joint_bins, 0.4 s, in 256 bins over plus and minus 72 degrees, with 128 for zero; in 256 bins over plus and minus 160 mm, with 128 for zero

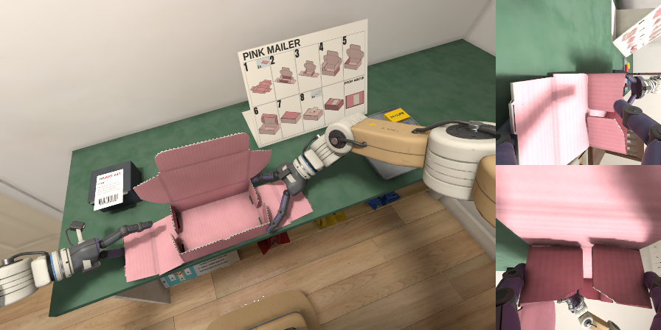R joints 61 26 -89 48 -44 43 -69, 435 -113 39, -6 83 -55, -100 -7 0, 126, tips 0 -67 149, 0 83 141. L joints 45 48 -73 76 -29 27 -151, 440 189 57, 26 -83 -49, 2 -51 86, 83, tips 0 50 146, 0 -50 147. Torso joints 554. Base. Camera 179 -48 610, 55 -12 -83, -31 -95 -7

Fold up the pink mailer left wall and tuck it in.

128 128 128 128 128 128 128 239 128 128 128 128 128 128 136 130 123 125 119 128 126 169 128 128 128 128 128 128 128 128 128 128
